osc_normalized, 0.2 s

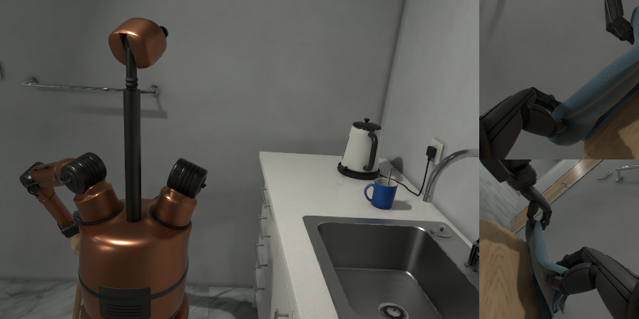R 527 177 527, 26 42 -87, 47 73 50, 5, tips 18 33 103, 18 51 106, 4 49 105, -11 45 103. L 513 348 530, 60 10 -79, -79 -12 -61, 6, tips 11 -32 103, 18 -51 105, 3 -51 105, -10 -47 103. Camera -1311 -255 1590, 93 -6 -35, -4 -100 7

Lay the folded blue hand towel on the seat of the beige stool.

[-0.108, -0.005, -0.090, 0.000, 0.000, 0.000, 1.00, 0.000, 0.000, 0.000, 0.000, 0.000, 0.000, 0.000, 0.000, 0.000, 0.000, 0.000, 0.000, -0.106, -0.007, -0.090, 0.000, 0.000, 0.000, 1.00, 0.000, 0.000, 0.000, 0.000, 0.000, 0.000, 0.000, 0.000, 0.000, 0.000, 0.000, 0.000]
